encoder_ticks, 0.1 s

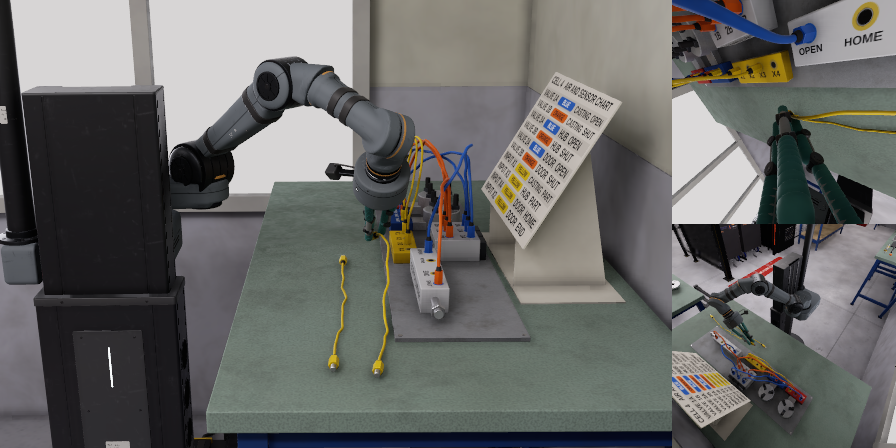R joints 85 43 44 72 -9 115 -110, -9 -500 950, 65 4 -76, -66 -46 -59, 18. Torso joints 683. Base. Camera -1587 -400 1444, 96 -2 -29, -2 -100 -1
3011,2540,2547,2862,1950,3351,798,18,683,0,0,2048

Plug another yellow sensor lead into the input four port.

2968,2562,2497,2890,1949,3298,770,0,683,0,0,2048
